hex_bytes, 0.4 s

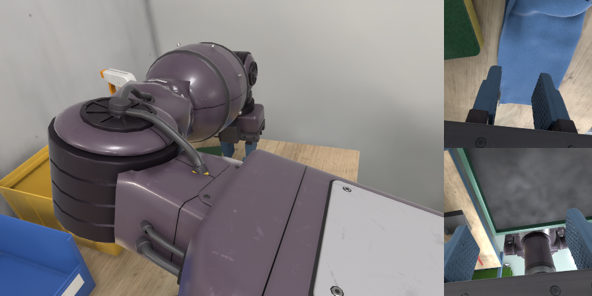R 588 298 365, 0 100 0, 93 0 -36, 94. L -7 399 543, 0 100 0, 94 0 -34, 36. Camera 1385, -6 57 82, 99 11 0

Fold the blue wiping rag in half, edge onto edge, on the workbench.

7FE7FB800800800800000B1679C96880A80285CC21
